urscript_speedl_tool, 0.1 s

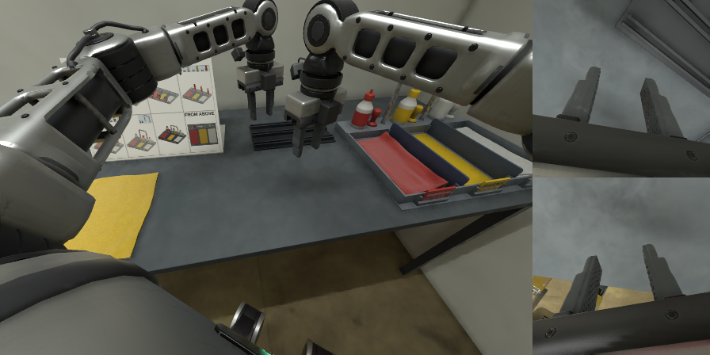R 92 246 335, -1 100 0, 83 1 55, 44. L -14 247 500, 0 100 0, 84 0 54, 44. Base. Head 25 46. Camera 1217, 0 72 70, 100 0 0

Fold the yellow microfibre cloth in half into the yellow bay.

speedl(in_tool([0.000, 0.000, 0.000, 0.00, 0.00, 0.00]), a=5) # right
rq_move(152) # right
speedl(in_tool([0.000, 0.000, 0.000, 0.00, 0.00, 0.00]), a=5) # left
rq_move(154) # left
set_base([0.000, 0.000, 0.65])
set_head([0.00, 0.00])
